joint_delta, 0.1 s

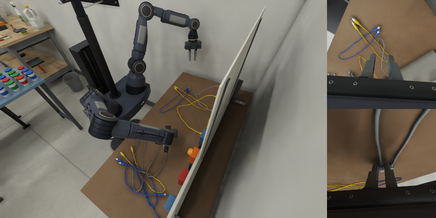R joints 15 62 26 86 -9 54 -107, 463 -34 824, -31 57 -76, -88 -48 0, 12. L joints 59 9 24 87 -3 73 -93, 379 464 1057, 16 -24 -96, 83 56 0, 25. Torso joints 513. Base. Camera 753 -469 1652, -39 53 -76, 85 53 -6

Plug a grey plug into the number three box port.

R496467510518518491529488 B500500500
